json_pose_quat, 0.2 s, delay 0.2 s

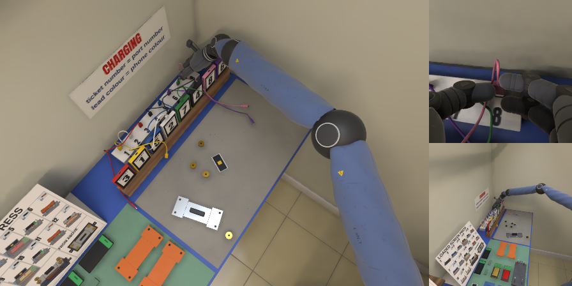R 404 -1329 880, 51 -29 -81, -66 -74 -14, 5, tips 0 -18 160, 15 7 161, -15 11 159. Base. Camera 427 -610 1880, -8 -35 -94, -98 19 1
{"arm": {"position": [0.404, -1.329, 0.880], "rotation": [0.042, 0.881, -0.359, 0.305], "gripper": 0.005, "thumb": [0.000, -0.018, 0.160], "index": [0.015, 0.007, 0.161], "middle": [-0.015, 0.011, 0.159]}, "base": [0.000, 0.000, 0.000]}

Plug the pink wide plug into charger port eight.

{"arm": {"position": [0.403, -1.327, 0.878], "rotation": [0.040, 0.883, -0.360, 0.299], "gripper": 0.000, "thumb": [0.000, -0.013, 0.157], "index": [0.015, 0.003, 0.159], "middle": [-0.015, 0.010, 0.159]}}
